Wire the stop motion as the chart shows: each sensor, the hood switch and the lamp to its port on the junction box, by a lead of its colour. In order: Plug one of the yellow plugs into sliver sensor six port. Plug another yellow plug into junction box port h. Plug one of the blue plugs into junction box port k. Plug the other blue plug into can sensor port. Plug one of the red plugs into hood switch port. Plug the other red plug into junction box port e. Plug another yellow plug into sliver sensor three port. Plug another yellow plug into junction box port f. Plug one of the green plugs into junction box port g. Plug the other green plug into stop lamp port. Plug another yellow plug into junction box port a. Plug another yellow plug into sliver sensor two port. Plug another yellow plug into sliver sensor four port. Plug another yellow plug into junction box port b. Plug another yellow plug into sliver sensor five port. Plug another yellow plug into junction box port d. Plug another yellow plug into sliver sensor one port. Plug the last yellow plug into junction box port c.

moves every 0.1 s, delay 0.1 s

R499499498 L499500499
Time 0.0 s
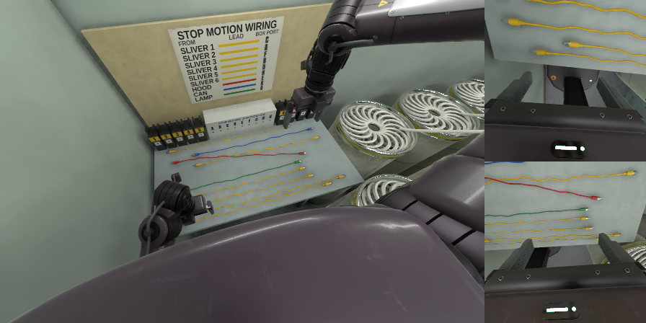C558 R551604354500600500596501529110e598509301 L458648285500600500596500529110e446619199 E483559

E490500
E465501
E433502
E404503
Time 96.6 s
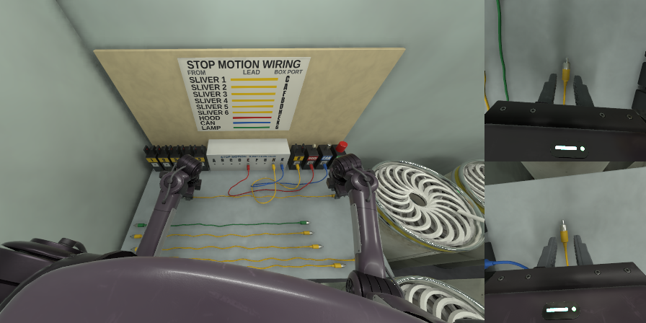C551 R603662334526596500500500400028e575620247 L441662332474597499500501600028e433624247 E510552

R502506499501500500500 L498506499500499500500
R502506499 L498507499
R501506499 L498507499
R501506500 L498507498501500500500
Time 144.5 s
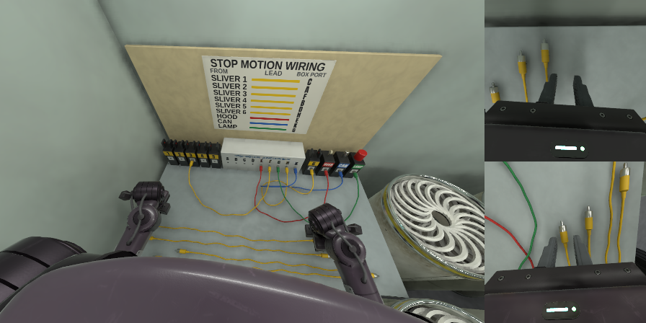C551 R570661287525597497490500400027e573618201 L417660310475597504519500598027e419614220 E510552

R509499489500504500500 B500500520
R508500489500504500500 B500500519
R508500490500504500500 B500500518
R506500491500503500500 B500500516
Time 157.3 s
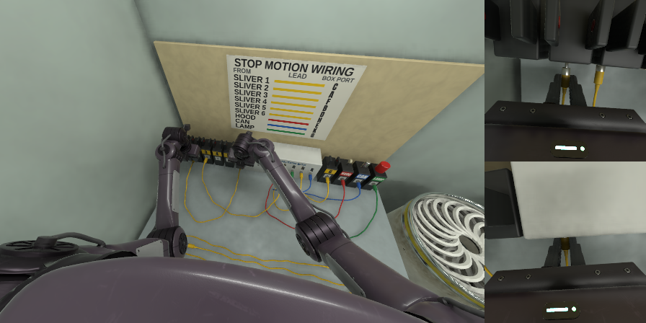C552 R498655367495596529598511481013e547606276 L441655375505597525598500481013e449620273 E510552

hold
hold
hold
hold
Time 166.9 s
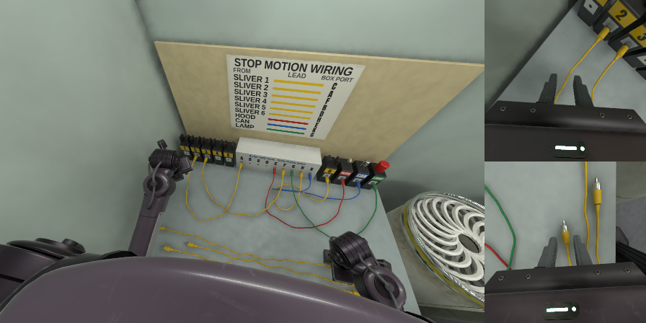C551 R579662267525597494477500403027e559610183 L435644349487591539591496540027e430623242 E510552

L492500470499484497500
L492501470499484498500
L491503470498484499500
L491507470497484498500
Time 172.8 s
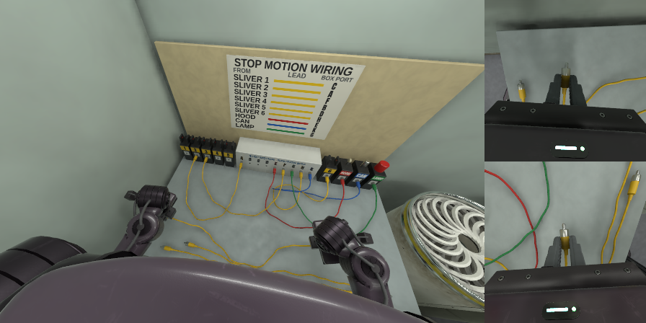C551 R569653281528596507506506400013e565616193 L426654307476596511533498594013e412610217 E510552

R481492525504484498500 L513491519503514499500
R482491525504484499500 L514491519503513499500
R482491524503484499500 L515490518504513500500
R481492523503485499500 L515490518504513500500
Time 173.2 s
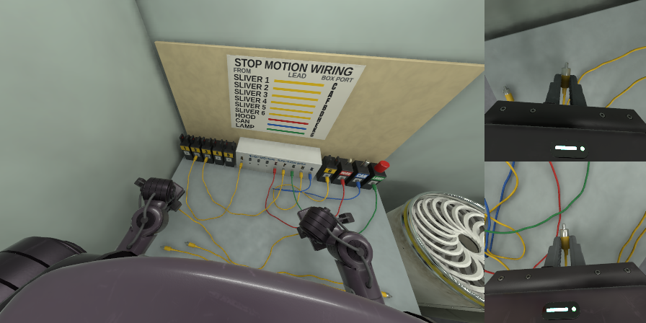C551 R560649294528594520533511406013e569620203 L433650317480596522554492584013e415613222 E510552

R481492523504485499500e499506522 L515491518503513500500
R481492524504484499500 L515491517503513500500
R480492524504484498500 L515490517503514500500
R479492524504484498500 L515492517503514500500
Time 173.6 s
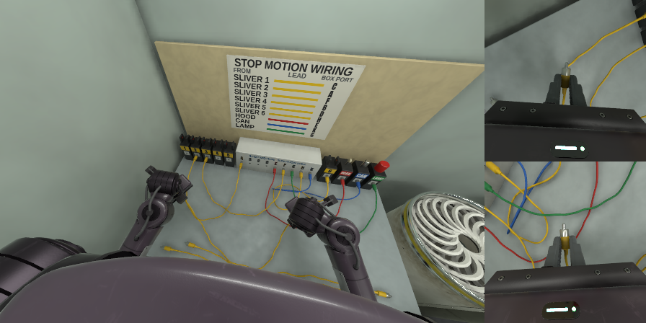C551 R551646305523592531554514417013e569622213 L440646325485594530570489571013e419617227 E510552

R479492524503484499500 L515494517502513501500
R478495523502485499500 L515497517501513502500
R476497522501487499500 L515499517501513502500
R476499521500487500500 L515500517501513502500
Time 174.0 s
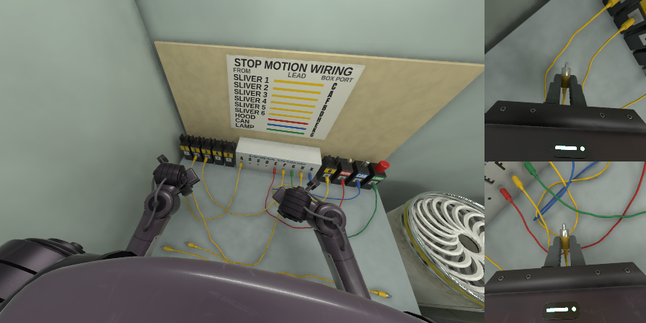C551 R541643316517590540573516433013e568624224 L446644333490593535583488554013e424621233 E510552

R475500521500487500500e484502523 L515500516501513503500
R475500520500488499500 L515500516501514503500
R475499520499488499500 L515500516501514503500
R475500520499487500500 L515500517500513503500
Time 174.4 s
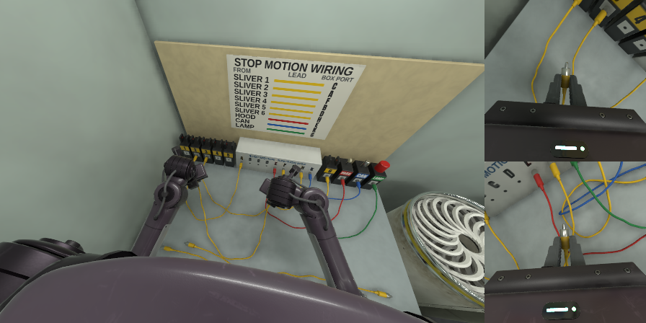C551 R530643326511590542585514449013e563624235 L453644341494592538593492535013e429623239 E510552

R475500520499487500500 L515500517500513503500
R476500521499488500500 L515500517501513503500
R476501521500488500500 L515500517501513502500
R476501520500487499500 L515501517501513502500
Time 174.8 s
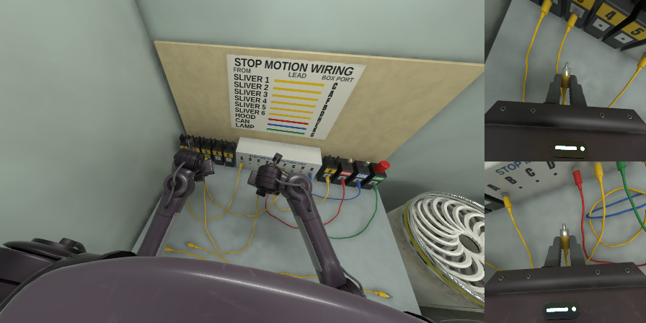C551 R520644334504591542592513464013e557623245 L459644348497592538598496518013e434624247 E510552

R476501519499487499500 L514502516500513503500
R477500519499488500500 L510507516497513502500
R479501520499489500500 L507513517494511501500
R489509521496496501500 L506517516493510501500
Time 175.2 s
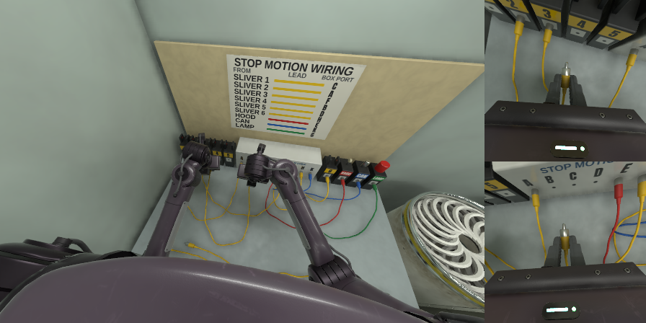C551 R508645345496591540598511484013e554619256 L465646357502593537600500495013e442625254 E510552

R500517521492503502500 L504517516493510501500
R504520521491505502500 L504513516495507500500
R504518521493505501500e500482527 L504507514497504500500
R504511518497503500500 L502502510
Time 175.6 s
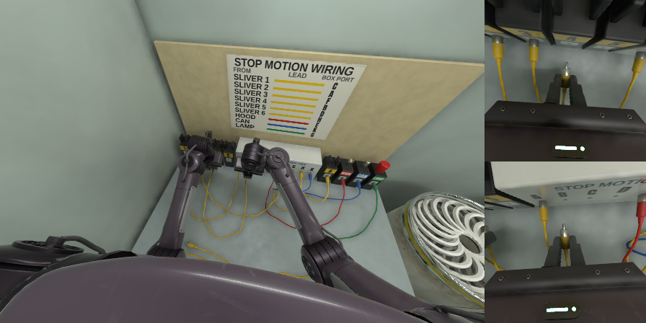C552 R506651354494595530598511484013e550614266 L467654364506596527598499482013e450623263 E510552

R505505513 L501500507
R503501505 L501500502
L501499499
hold
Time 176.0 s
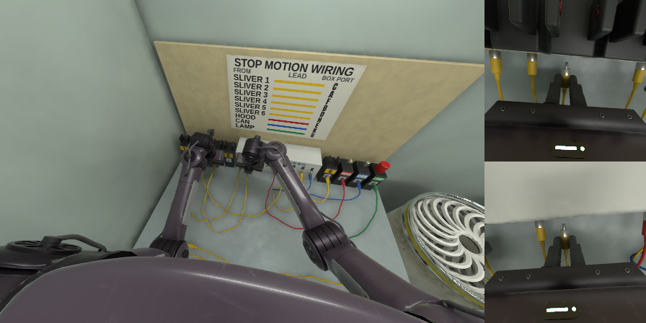C552 R507655361495596528598510481013e552610272 L468655368506596526598499480013e450622266 E510552

hold
hold
hold
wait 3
R502498500 L501498501
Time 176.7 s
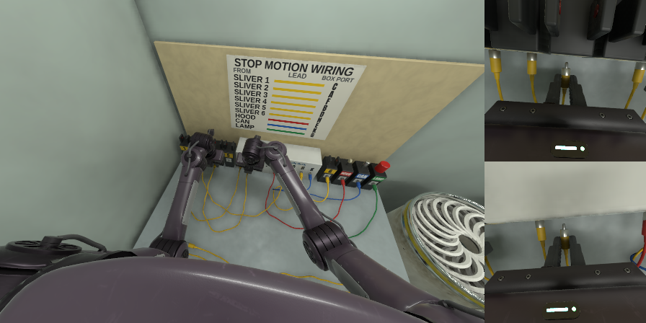C552 R507655361495596528598510481013e552610272 L468655368506596526598499480013e450622267 E510552

R503497501 L502498503
R503497502 L503498503
R502498502 L502498502
L501499501
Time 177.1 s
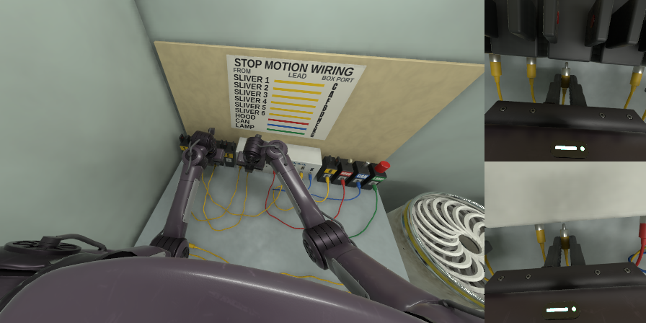C552 R508655362495596528598510481013e552610273 L468655370506596526598499480013e450622268 E510552

R501499499
hold
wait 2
L501499500
L501499501
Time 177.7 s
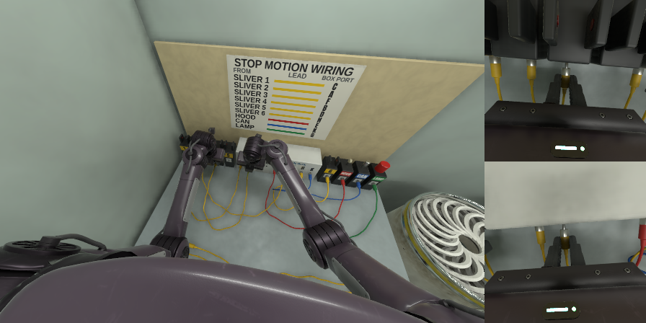C552 R508655362495596528598510481013e552609273 L469655370506596526598499480013e450622269 E510552

L501498502
L501498503
L502498504
L502498505
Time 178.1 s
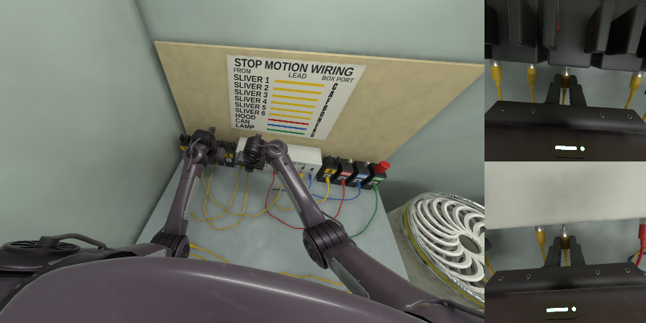C552 R508655362495596528598510481013e552609273 L469655371506597525598499480013e451621270 E510552

L502498506
L502498507
L503498508
L503498509
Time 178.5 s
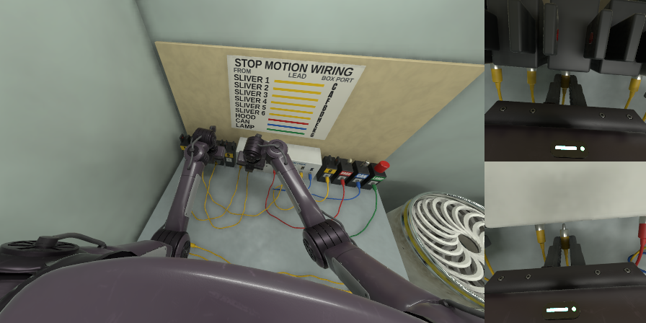C551 R508654363495596528598510481013e552609274 L469655373506597524598499480013e451621273 E510552

L503498508
hold
hold
L502498506
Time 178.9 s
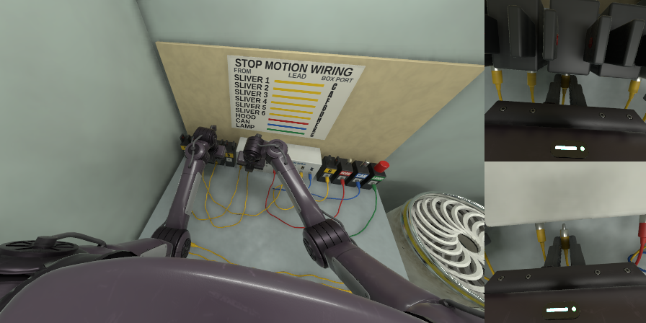C551 R508654363495596528598510481013e552609275 L469655375506597524598499480013e451620275 E510552

L502498505
L502498503
L501498501
L501498499502500500500
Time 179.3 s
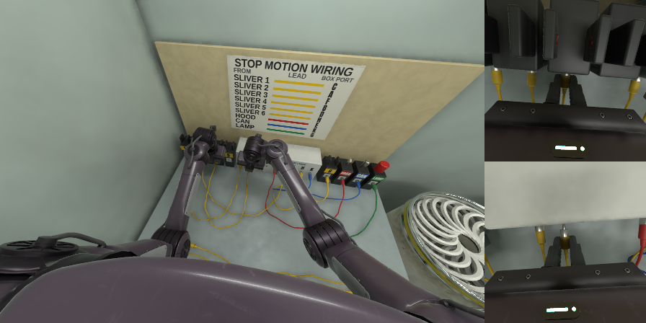C551 R508655363495596528598510481013e552609274 L469655374506597524598499480013e451620273 E510552

L501498497
hold
hold
R501498497500501500500 L501498497
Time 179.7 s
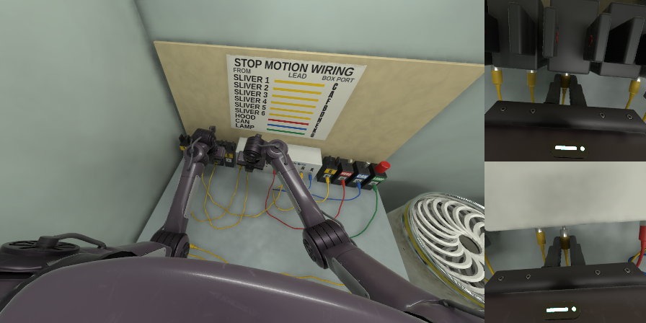C552 R508655362495596528598511481013e552609273 L469655372506597525598499481013e450621271 E510552

hold
hold
L501498497500500500514
L501498497500500500509
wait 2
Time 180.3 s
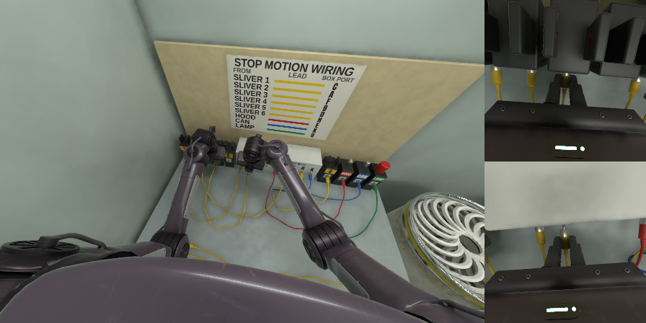C552 R508655362495596528597511480013e552609272 L469655372506596526598499481013e450621270 E510552

hold
hold
R501500500 L500499498
L500492497502500500500
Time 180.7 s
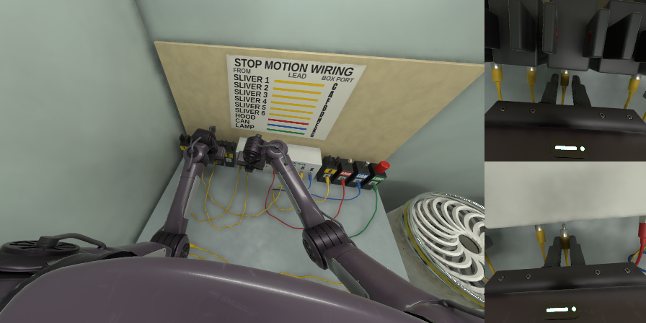C552 R508654362495596528597511480013e552609273 L469654372506596526598499481022e450621271 E510552

L500484495504500499500
L498478490506498499500
L497476484507496499500
L497481478505491500500
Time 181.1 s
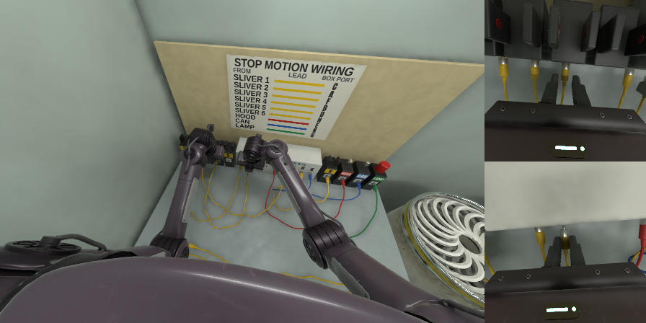C552 R508655362495596527597511480013e552609273 L468649370506595531598499482022e450622267 E510552

L496486474503487500500
L495488472502486500500
L496488472502486500500
L497490478502489500500
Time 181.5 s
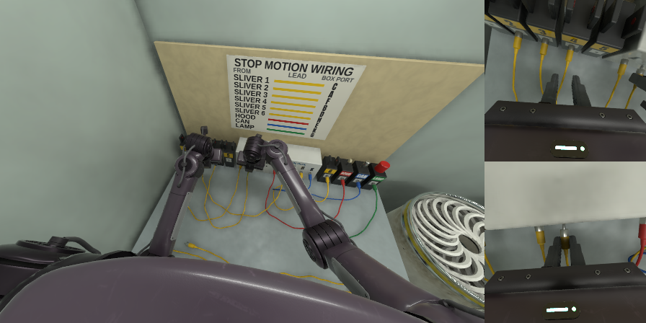C552 R508655362495596528597511480013e552609273 L466642359501593538600500499022e441624258 E510552

L498494485501493500500
L499497492500496500500
R501499499
L501500499500500500500
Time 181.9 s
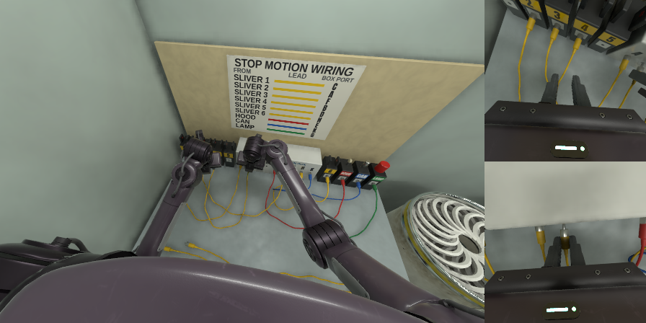C551 R508655362495596528597511480013e552609273 L465639353496592539599500511022e433624255 E510552

hold
hold
L500500497
L500502494499498500500e503501498
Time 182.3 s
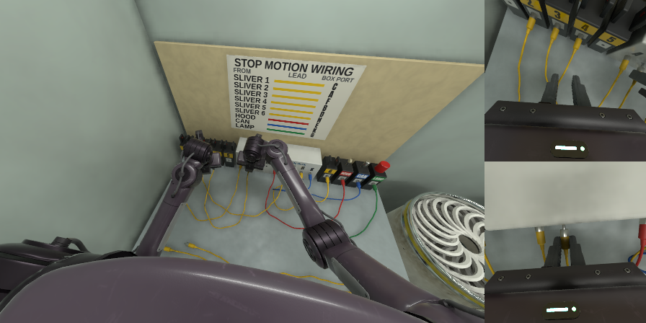C552 R508655362495596528597511480013e552609273 L465639353496592539599500511022e433624255 E510552

L499505490499495499500
L499508485498492498500e498501491
L498511480497490498500
L497513476497488498500e495500485
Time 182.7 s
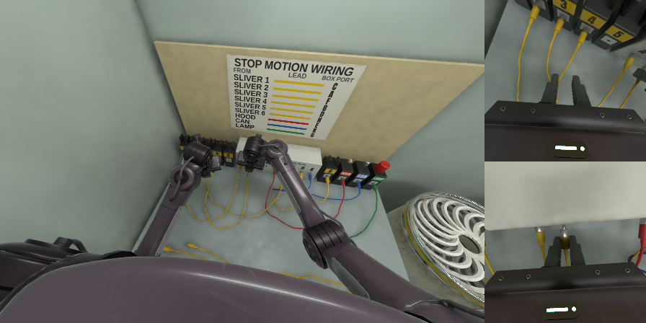C552 R508655362495596528597511480013e552609273 L465641349495593537598498519022e432624252 E510552

L496515472497485498500e496500481
L496516468496483497500
L495516464496482497500e492497477
L495516461496481498500e493496475
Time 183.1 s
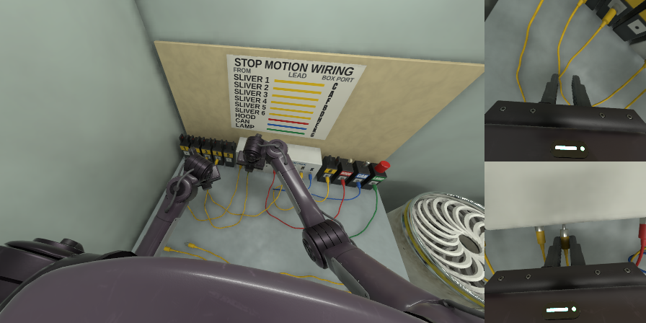C552 R508654362495596528597511480013e552609273 L463648337491595530592496540022e429623243 E510552

L494516459496480499500e492494475
L494514458497479499500e491493475
L494512458497479499500e492492475
L494510458497479499500e493491475
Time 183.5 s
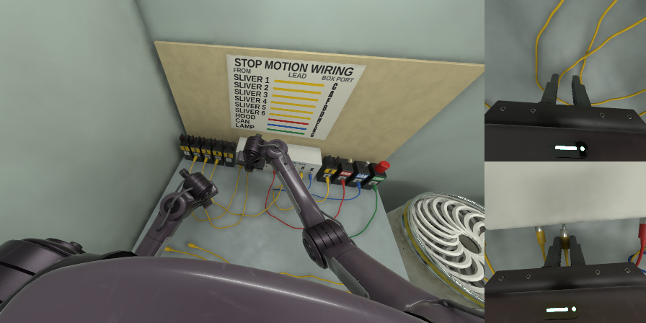C551 R508654362495596528597511480013e552609274 L460655322486596523578497563022e424620231 E510552

L494509458498479500500e493490476
L494507460499480501500e493489478
L494505463499482501500e494489480
L495503466499483501500e496490481
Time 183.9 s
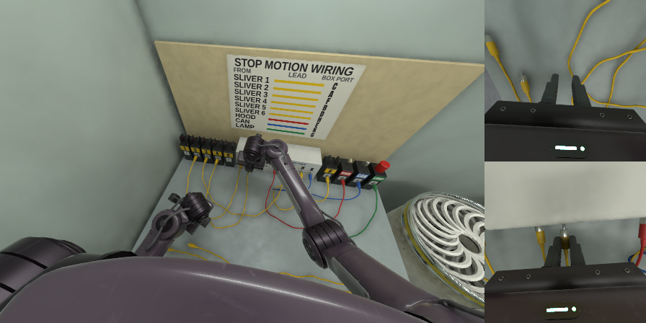C551 R508654363495596528597511480013e552609274 L457659302480597514551499586022e419615220 E510552

L496501469499485501500e497490483
L496500473500487501500e497491486
L497500478500490501500
L498500483500492501500e499495492
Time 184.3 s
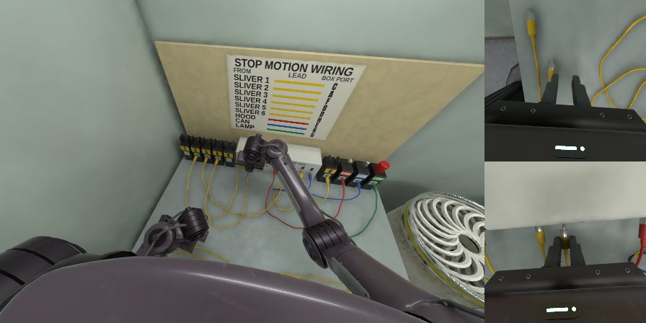C551 R508655363495596528597511480013e552609274 L455660290476597508532500595022e416610213 E510552

L499500488500494500500
L500499493
hold
hold
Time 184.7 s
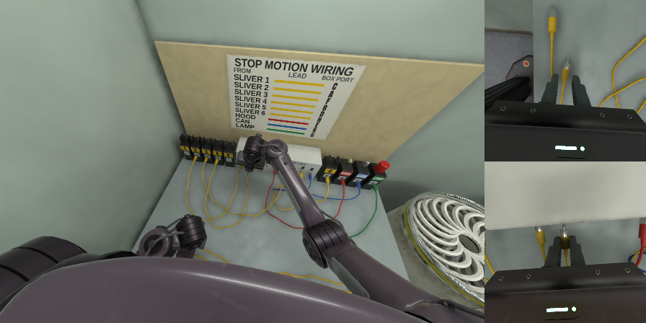C551 R508654363495596528597511480013e552609274 L454660283475597506521500598022e415607210 E510552

hold
hold
L501500499
L501501499
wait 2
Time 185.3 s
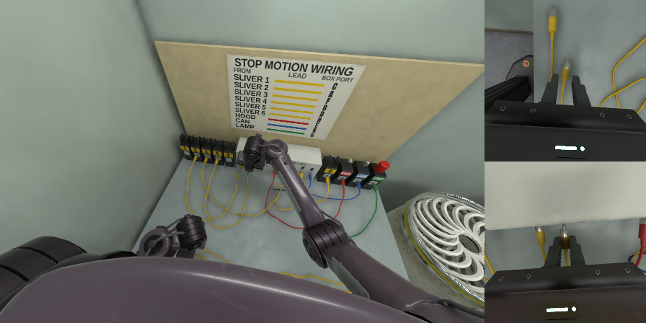C551 R508654363495596528597511480013e552609274 L454661283475597506521500598022e415607210 E510552

hold
R501500500
R500500501
hold
hold
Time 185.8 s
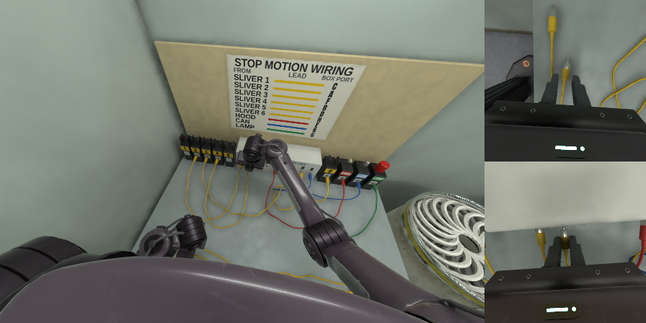C551 R508655363495596528597511480013e552609274 L454661283475597506521500598022e415607210 E510552

hold
R501500499
R502500500
R502500501
R502500502
R502500502
R502500503
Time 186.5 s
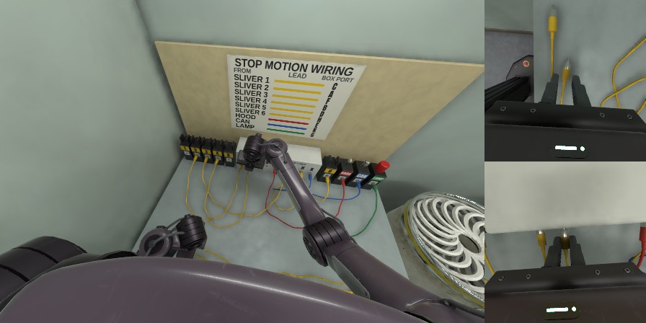C551 R508655364495596528597511480013e552608275 L454661283475597506521500598022e415608210 E510552

R503500505
R503499506500500500500
R503500507
R503500508
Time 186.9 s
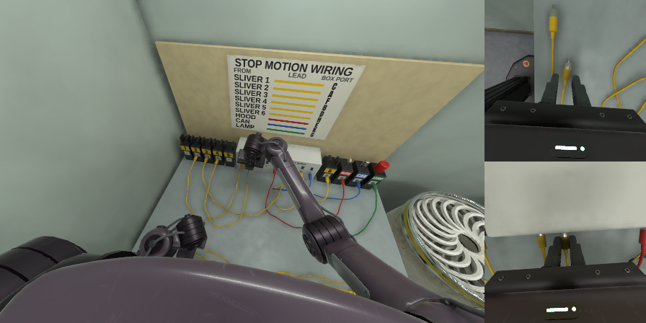C551 R508655366495596527598510481013e552607277 L454661284475597506521500598022e415608211 E510552

R503500508
R503500509
hold
hold
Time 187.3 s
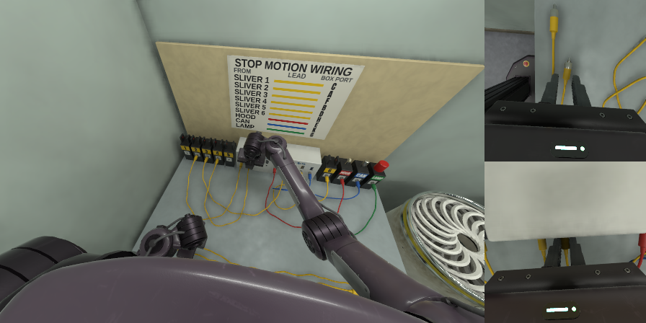C551 R509655367495596526598510481013e552606280 L454661284475597506521500598022e415608212 E510552

R503500507
R503499504
R502500502
R501500500
